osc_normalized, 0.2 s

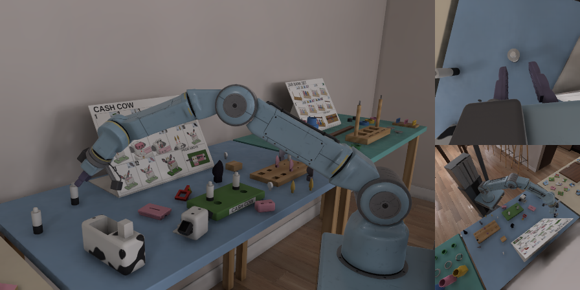R 847 92 78, 63 7 -77, 10 -99 0, 33. Base. Camera 191 893 461, 29 -92 -27, -95 -31 2

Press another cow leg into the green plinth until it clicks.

[0.000, -0.001, -0.015, 0.000, 0.000, 0.000, 0.08, 0.000, 0.000, 0.000]
